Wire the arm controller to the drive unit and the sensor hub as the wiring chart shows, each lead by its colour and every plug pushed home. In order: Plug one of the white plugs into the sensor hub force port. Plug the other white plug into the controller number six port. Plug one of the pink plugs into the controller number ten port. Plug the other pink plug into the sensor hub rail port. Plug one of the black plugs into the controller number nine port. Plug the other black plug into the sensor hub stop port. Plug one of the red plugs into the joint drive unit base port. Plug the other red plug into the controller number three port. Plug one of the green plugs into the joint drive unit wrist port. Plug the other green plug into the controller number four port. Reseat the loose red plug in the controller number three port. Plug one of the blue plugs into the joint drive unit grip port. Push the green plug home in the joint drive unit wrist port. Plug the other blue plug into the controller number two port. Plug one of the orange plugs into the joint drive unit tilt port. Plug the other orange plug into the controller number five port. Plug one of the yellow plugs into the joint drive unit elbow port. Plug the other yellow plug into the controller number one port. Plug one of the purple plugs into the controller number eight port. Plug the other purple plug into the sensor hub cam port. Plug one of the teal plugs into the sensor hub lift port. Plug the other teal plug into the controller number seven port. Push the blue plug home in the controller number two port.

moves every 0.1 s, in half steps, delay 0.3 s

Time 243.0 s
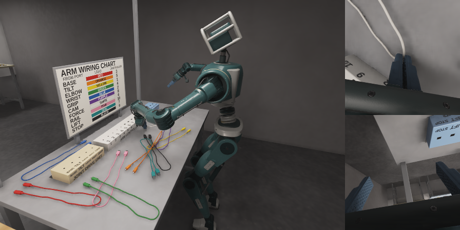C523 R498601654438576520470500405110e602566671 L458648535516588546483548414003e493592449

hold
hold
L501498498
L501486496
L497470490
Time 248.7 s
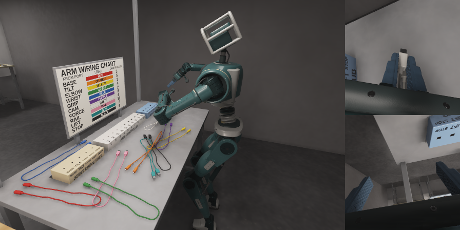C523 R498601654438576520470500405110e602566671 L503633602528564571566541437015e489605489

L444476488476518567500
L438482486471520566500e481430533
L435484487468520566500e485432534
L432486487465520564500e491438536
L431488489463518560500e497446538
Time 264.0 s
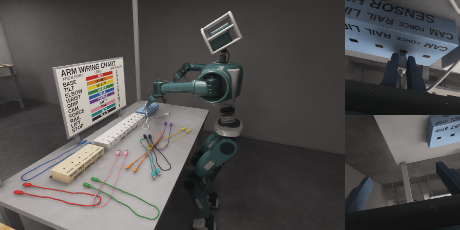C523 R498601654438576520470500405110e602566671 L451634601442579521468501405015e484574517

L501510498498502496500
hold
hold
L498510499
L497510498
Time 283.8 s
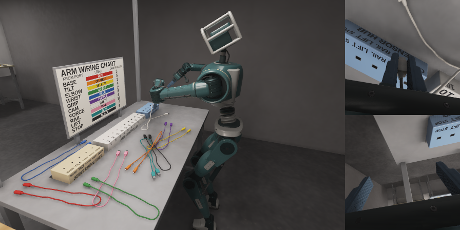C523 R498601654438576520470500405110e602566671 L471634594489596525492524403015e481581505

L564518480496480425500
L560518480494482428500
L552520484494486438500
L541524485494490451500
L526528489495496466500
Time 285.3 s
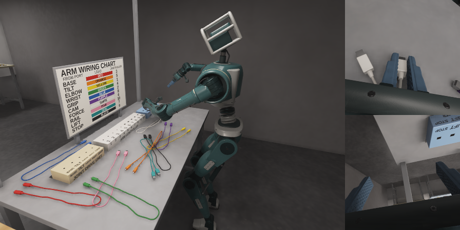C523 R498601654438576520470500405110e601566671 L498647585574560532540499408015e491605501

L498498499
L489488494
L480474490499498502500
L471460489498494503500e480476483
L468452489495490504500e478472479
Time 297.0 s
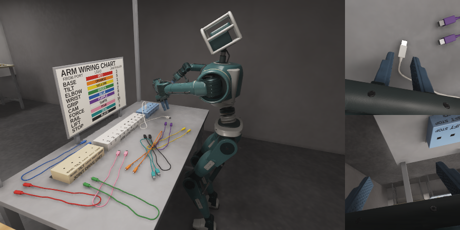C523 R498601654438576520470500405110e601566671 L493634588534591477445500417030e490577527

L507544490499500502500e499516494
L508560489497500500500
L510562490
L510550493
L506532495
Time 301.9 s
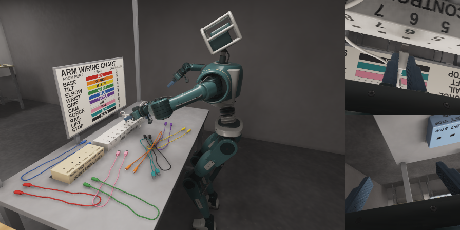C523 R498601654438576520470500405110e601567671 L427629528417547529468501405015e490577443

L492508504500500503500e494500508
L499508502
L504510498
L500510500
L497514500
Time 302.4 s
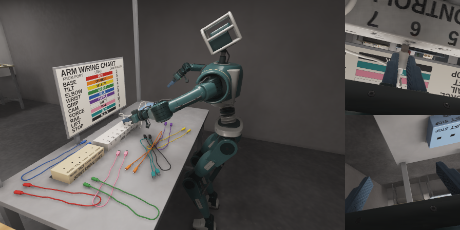C523 R498602654438576520470500405110e601567671 L424632529413540530467501406015e490582445

L497518500
L498522499
L498530499
L498538499
L498542499
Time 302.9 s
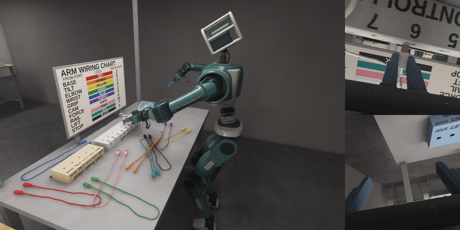C523 R498601654437576520470500405110e601567671 L424633529413538530467501405015e490583446

L498546499
hold
hold
hold
L501534498
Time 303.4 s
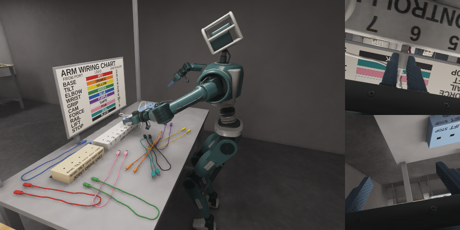C523 R499601654437575520470500405110e601567671 L424633529411535531468501405016e491584446

L501526498
L504514498
L504502498
L506492499
L505484496
L501486498
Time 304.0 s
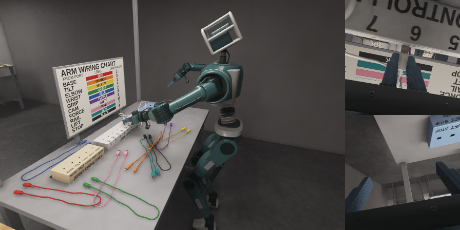C523 R498602654438576520470500405110e602567671 L424633529412537530467501405015e491584446

hold
hold
hold
L504502498
L506506495
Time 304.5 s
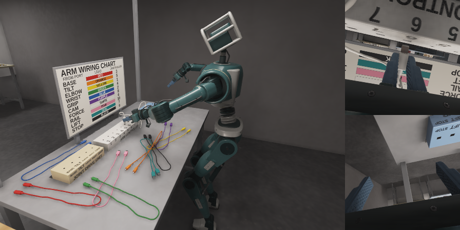C523 R498601654438576520470500405110e601567671 L424631529413540530467501405015e491582445

L504508495e500494497
L498508499e496496505
L499508502498500499500
L503510500
L498510499
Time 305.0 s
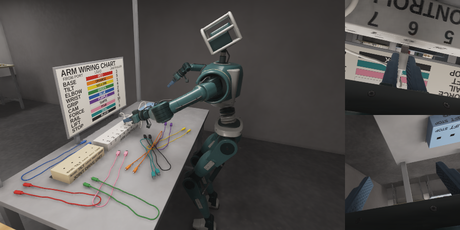C523 R498601654438576520470500405110e601567671 L425632528413540530467501405015e491582444

L494508501
L497512500
L501512498
L501518498
L501522498
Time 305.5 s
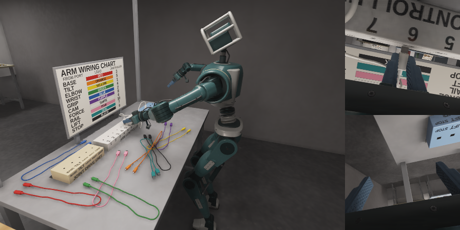C523 R498601654438576520470500405110e601567671 L425634528413540530467501406015e491582445

L501522498
L501524498
hold
L501516498
hold
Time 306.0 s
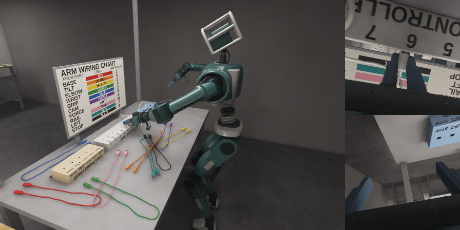C523 R498601654438576520470500405110e601567671 L425636528413539530467500405015e491584446

hold
L501520498
L501522498
L501524498
L501526498
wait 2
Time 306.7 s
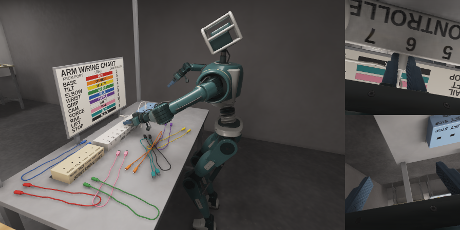C523 R498601654438576520470500405110e601567671 L425636528413538530467500405015e491585446

L501520498
L501516498498500493515
hold
hold
hold
L505510506
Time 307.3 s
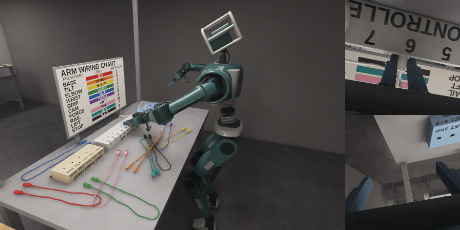C523 R498601654438576520470500405110e601567671 L425637528413539530468500405022e491585446

L515504504
L531494498
L547478487497502498500
L553462475492502497500e515468464
L559456461485504494500
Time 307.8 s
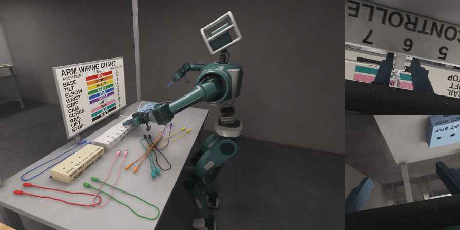C523 R498602654438576520470500405110e601567671 L426637528413539529468501405030e491584445

L558456446476506492487
L544464423466508489500
L527474403457510488500
L510482383452512484500
L498488372450514480500
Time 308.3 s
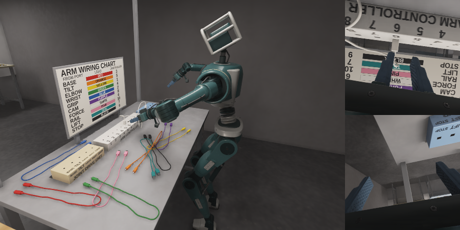C523 R498601654438576520470500405110e601567671 L440627517416547527465489407024e497577435

L493490368448516479500
L492490367449518477500
L493490368451522476500
L494492366451522476500
L494496364452524474500
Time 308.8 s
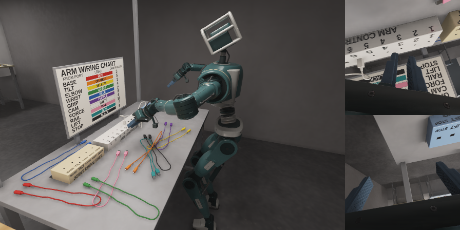C523 R498601654438576520470500405110e601567671 L442623486428568510450458425017e515565418

L492498360453524473500
L492502360454526471500
L494508361457526468500
L495510362458526466500
L495510362459528467500
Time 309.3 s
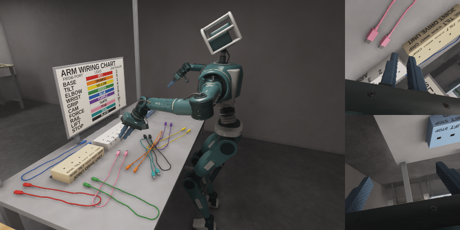C523 R498601654438576520470500405110e601567671 L440621454443582493428447455017e529562412

L496510365461528466500
L496510365462528464500
L495514369466528462500
L493520378467526463500
L495532399472522467500e454504518
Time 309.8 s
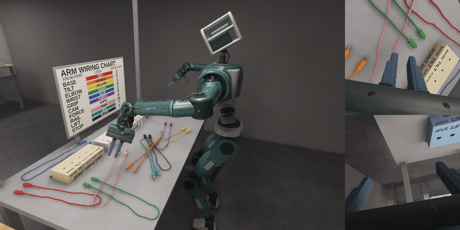C523 R498601654438576520470500405110e601567671 L438624414467590470407465496017e529562412

Re499494502 L497542420477520473500e453504523
L493542445484514481500e461506519
L494536468490510487500e468508516
L495520486493506492500
hold
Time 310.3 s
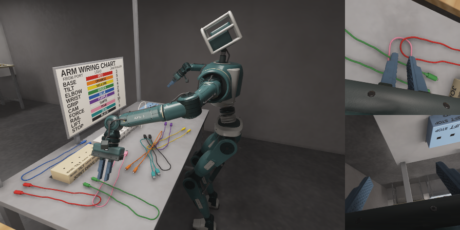C523 R498601654438576520470500405110e601566671 L437631387486588454402495521017e518563416

hold
hold
L495522496499484502500
L490544490500468503500
L487562488502464501500
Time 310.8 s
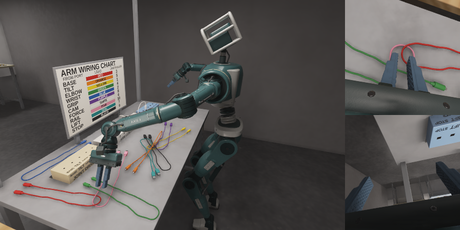C523 R498601654438576520470500405110e601567671 L436635384488587451403500524017e514564419

L491562486500470500500
L496548489497484500500
L499530492499494502500
L499514494
L500504497500500500500
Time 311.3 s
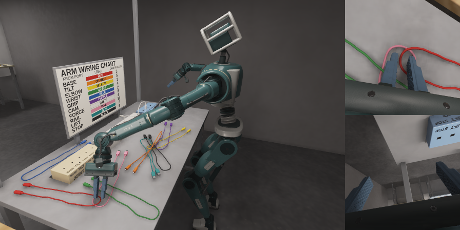C523 R498601654438576520470500405110e601567671 L434646381499587450400500502017e502571428

hold
L498502499500500500483
hold
hold
hold
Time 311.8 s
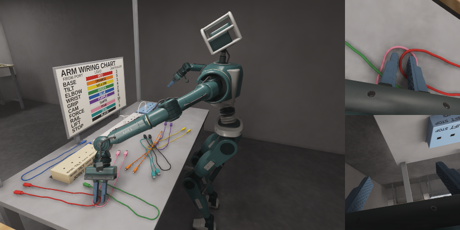C523 R498601654438576520470500405110e601567671 L434650380500586450400499499017e499574431

hold
hold
hold
L499488502
L499472504
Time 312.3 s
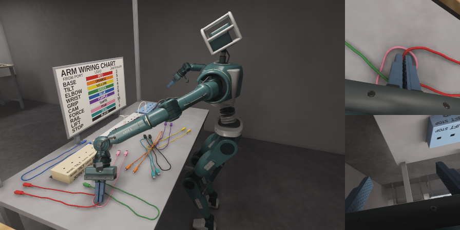C523 R498601654438576520470500405110e601567671 L434650380500586450400499499003e499574431

L506452502
L512438497
L522424487
L532412477
L541404465498500499500
L543402459495500496500
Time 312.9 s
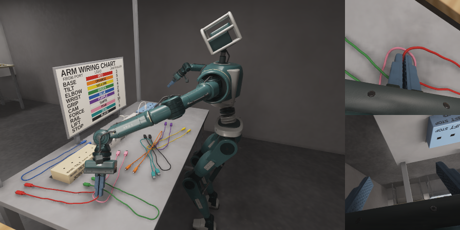C523 R498601654438576520470500405110e601567671 L434643381500586449400499499003e504569426

L539398461489498494500
L532392464482498491500
L526386472471496486500
L520380480461494481500
L512374487453494480500
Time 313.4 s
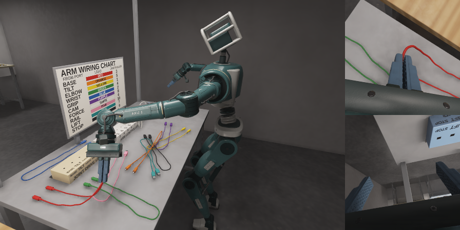C523 R498601654438576520470500405110e601567671 L444616372501585447400500499003e517562417

L511368488448494479500e480480513
L510366490448494479500e479478515
L509366492449494477500e476478515
L506364492448494476500
L503364492447494478500
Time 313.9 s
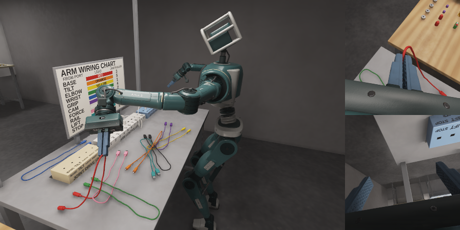C523 R498601654438576520470500405110e601567671 L449584367515560421401514492003e516559418

L503374492451496481500
L502390494458496483500
L501414496466496485500
L501438498474498488500
L501468498485500494500
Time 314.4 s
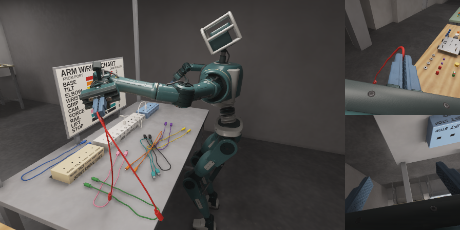C523 R498601654438576520470500405110e601567671 L451549365526517405406525478003e511554421

L501490498
hold
hold
hold
hold
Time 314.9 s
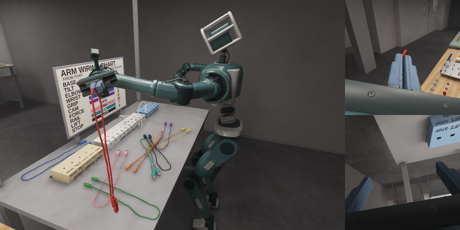C523 R498601654438576520470500405110e601567671 L452535364529496404408527471003e510552422

hold
hold
hold
hold
hold
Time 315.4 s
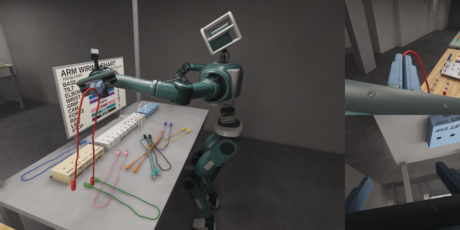C523 R498601654438576520470500405110e601567671 L452536364529496404408527472003e509552422

hold
hold
hold
hold
hold
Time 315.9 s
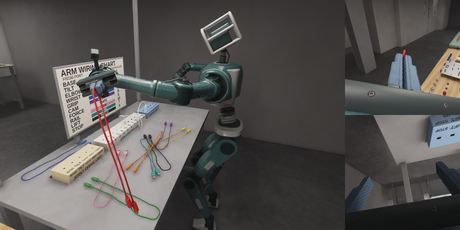C523 R498601654438576520470500405110e601567671 L452536364529496404408527472003e509552422

hold
hold
hold
hold
hold
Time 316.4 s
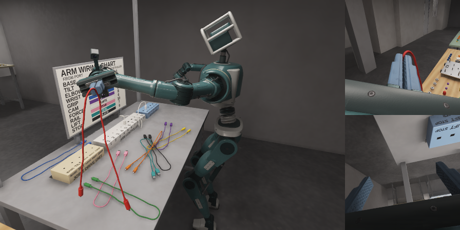C523 R498601654438576520470500405110e601567671 L452536364529496404408527472003e509552422

hold
hold
hold
hold
hold
